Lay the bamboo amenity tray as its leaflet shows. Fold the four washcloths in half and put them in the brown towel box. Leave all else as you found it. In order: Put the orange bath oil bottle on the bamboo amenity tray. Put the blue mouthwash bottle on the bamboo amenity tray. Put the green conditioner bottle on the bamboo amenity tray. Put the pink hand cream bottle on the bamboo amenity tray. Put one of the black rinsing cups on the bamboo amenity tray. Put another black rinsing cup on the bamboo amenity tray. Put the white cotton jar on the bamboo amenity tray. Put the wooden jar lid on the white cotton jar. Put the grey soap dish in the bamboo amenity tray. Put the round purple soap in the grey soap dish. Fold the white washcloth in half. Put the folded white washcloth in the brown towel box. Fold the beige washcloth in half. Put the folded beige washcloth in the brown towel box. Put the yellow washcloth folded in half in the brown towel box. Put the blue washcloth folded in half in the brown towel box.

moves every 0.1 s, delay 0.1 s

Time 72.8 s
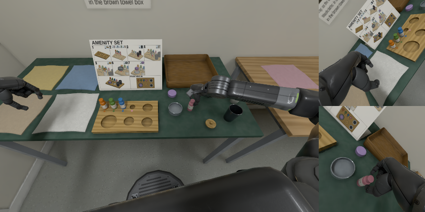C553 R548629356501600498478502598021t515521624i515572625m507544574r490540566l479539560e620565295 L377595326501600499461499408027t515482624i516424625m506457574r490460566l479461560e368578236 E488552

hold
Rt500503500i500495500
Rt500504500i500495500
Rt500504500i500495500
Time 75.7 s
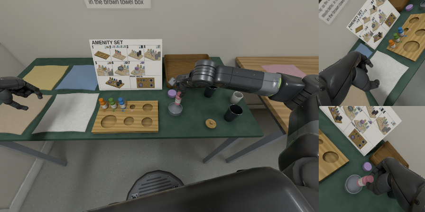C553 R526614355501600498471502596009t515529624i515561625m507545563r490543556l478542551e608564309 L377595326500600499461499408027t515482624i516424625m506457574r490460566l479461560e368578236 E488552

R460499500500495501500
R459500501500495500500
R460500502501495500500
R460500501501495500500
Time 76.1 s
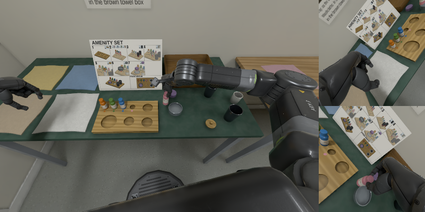C553 R509614356501600498464503593009t515529624i515561625m507545563r490543556l478542551e595567318 L377595326500600499461499408027t515482624i516424625m506457574r490460566l479461560e368578236 E488552

R461499499500495501500e466500515
R461498499500495501500
R462498500500496500500
R462499499501496500500
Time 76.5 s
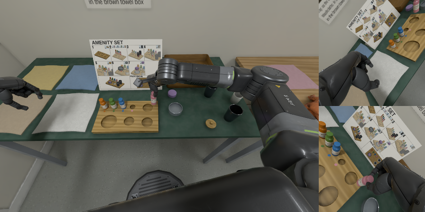C553 R493614356501600498458503591009t515529624i515561625m507545563r490543556l478542551e582568324 L377595326501600499461499408027t515482624i516424625m506457574r490460566l479461560e369578236 E488552

R462500499501496500500
R465502500500496501500
R468504501500497501500e470501504
R474508501500498501500
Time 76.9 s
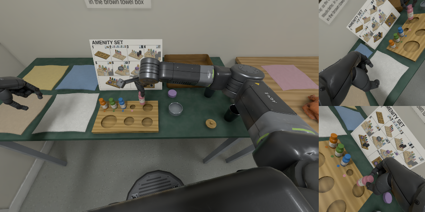C553 R478614356502600498453503588009t515529624i515561625m507545563r490543556l478542551e567569327 L377595326501600499461499408027t515482624i516424625m506457574r490460566l479461560e369578236 E488552

R479511501501498500500t503521493i503482493
R484513500
R486510500
R489507500500499501500
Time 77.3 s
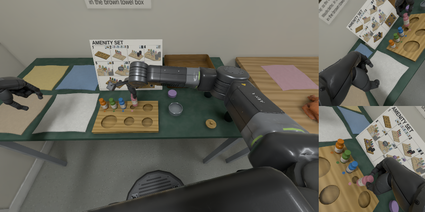C553 R468619357502600498450503587009t515529624i516561625m507545563r490543556l478542551e558571328 L377595326501600499461499408027t515482624i516424625m506457574r490460566l479461560e369578236 E488552

R492505500
R497503500
hold
hold
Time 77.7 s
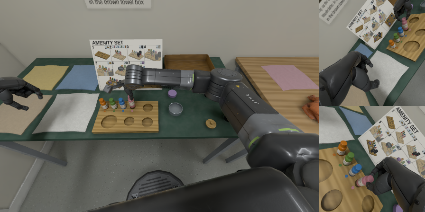C553 R464622357501600498449502586008t515529624i515561625m507545563r490543556l478542551e555573327 L377595326501600499461499408027t515482624i516424625m506457574r490460566l479461560e369578236 E488552

hold
hold
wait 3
R502498498
hold
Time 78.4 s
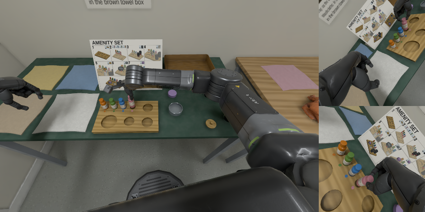C553 R464622358501600498449502586008t515529624i515561625m507545563r490543556l478542551e555573327 L377595326501600499461499408027t515482624i516424625m506457574r490460566l479461560e369578236 E488552

hold
hold
R501500499
R501502498
R500503498
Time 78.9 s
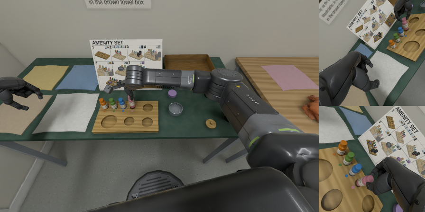C553 R464622357501600498449502586008t515529624i515561625m507545563r490543556l478542551e555573327 L377595326501600499461499408027t515482624i516424625m506457574r490460566l479461560e369578236 E488552

R500502498
R500501499
R501502499
R501502499
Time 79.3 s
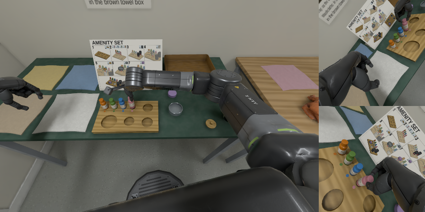C553 R464624357501600498449502586008t515529624i515561625m507545563r490543556l478542551e555573327 L377595326501600499461499408027t515482624i516424625m506457574r490460566l479461560e369578236 E488552

R501502499
R501502499
R501503499
R501503499
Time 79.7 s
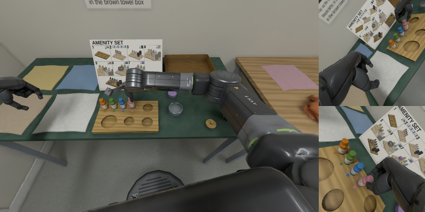C553 R464625357501600498449502586008t515529624i515561625m507545563r490543556l478542551e555574327 L377595326501600499461499408027t515482624i516424625m506457574r490460566l479461560e369578236 E488552

R501503499
R501503499
R501502499
R501501499
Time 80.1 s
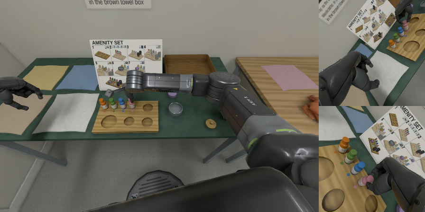C553 R464627357501600498449502586009t515529624i515561625m507545563r490543556l478542551e555575327 L377595326501600499461499408027t515482624i516424625m506457574r490460566l479461560e369578236 E488552

R501500500
R501500500
hold
R502500499
R501500499
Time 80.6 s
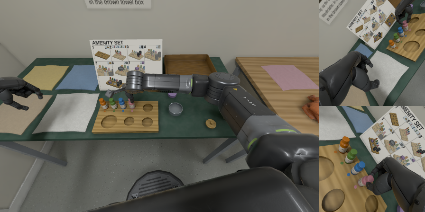C553 R464628357501600498449502586008t515529624i515561625m507545563r490543556l478542551e555576326 L377595326501600499461499408027t515482624i516424625m506457574r490460566l479461560e369578236 E488552

R501501499
hold
R501499499
hold
R501499500
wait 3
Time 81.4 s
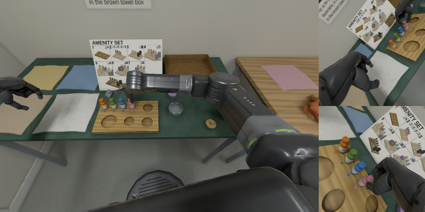C553 R464628357501600498449502586008t515529624i516561625m507545563r490543556l478542551e555576326 L377595326501600499461499408027t515482624i516424625m506457574r490460566l479461560e369578236 E488552

Rt502516495i503485495
R502499499t501506499i501494499
Rt500499500i500501500
hold
Rt500498500i500501500
Rt500498500i500502500
Rt500495500i500506500m500500501r500499501l500500501
Rt500490500i500512500m500498504r500498504l500498504
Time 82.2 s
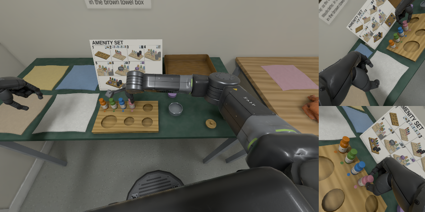C553 R464628357501600498449502586012t515527624i516564625m507545563r490543556l478542551e555576326 L377595326501600499461499408027t515482624i516424625m506457574r490460566l479461560e369578236 E488552

Rt500492500m499498507r500499503l500499503
Rm499498508r500498506l501498505
Rm499500506r500499504l501500503
Rm500501504l500500503
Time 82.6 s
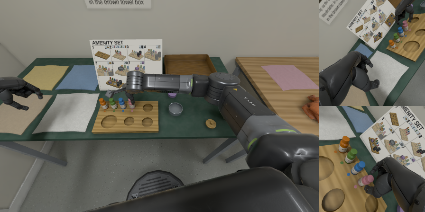C553 R464628357501600498449502586026t515518624i516575625m506543571r490541561l478540555e555576326 L377595326501600499461499408027t515482624i516424625m506457574r490460566l479461560e369578236 E488552

Rr500500502l500500502
Rm500500502r500500502
Rm500500501r500500502l501500501
Rr500500502l501500501
hold
